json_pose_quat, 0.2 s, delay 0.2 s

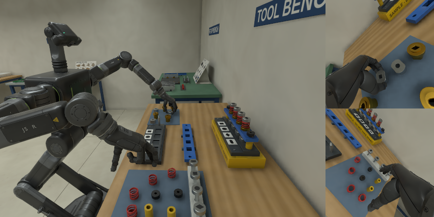R 457 -422 1022, 0 0 -100, 96 30 0, 96, tips 15 -12 123, 23 106 124, 6 106 125, -10 40 66, -21 39 60. L 525 398 868, 0 0 -100, -99 10 0, 33, tips 16 -23 125, 24 -70 126, 5 -71 126, -10 -40 60, -21 -39 55. Base. Camera 591 -853 1359, -9 93 -35, 100 8 -4
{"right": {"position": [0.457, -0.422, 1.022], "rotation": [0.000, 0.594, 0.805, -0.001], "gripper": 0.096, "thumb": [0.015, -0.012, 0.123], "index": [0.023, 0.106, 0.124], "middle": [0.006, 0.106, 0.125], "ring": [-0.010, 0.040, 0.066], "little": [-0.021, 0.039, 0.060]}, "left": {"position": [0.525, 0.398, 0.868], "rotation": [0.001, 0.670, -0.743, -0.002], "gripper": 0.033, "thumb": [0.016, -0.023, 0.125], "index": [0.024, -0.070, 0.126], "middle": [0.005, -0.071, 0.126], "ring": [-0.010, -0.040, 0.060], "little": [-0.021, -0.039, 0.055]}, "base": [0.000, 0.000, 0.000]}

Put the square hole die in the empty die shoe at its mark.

{"right": {"rotation": [0.001, 0.594, 0.805, -0.001], "ring": [-0.010, 0.040, 0.067]}, "left": {"position": [0.525, 0.398, 0.896], "gripper": 0.018, "thumb": [0.018, -0.057, 0.113], "index": [0.022, -0.052, 0.120], "middle": [0.005, -0.053, 0.119], "ring": [-0.010, -0.041, 0.058], "little": [-0.021, -0.040, 0.053]}}
